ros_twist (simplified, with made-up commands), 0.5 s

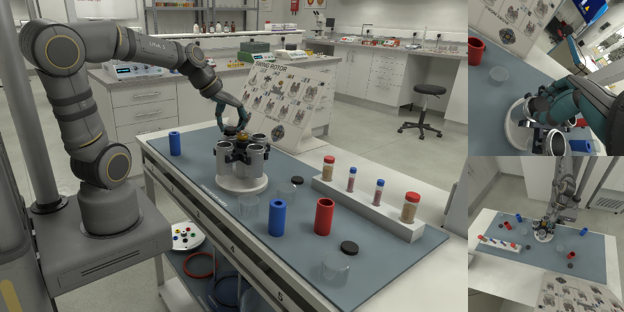R 408 -3 159, 0 0 -100, 90 -43 -1, 29, tips 12 18 104, 18 61 105, 3 60 105. Base. Camera -64 -711 462, 51 75 -42, 83 -56 1

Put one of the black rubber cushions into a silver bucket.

twist: {linear: {x: -0.001, y: 0.001, z: -0.005}, angular: {x: 0.00, y: 0.00, z: 0.00}}
gripper: {position: 0.015}
thumb: {thumb_x: 0.001, thumb_y: -0.007, thumb_z: 0.001}
index: {index_x: 0.000, index_y: 0.002, index_z: 0.001}
middle: {middle_x: 0.000, middle_y: 0.001, middle_z: 0.002}
cmd_vel: {linear: {x: 0.000, y: 0.000}, angular: {z: 0.000}}
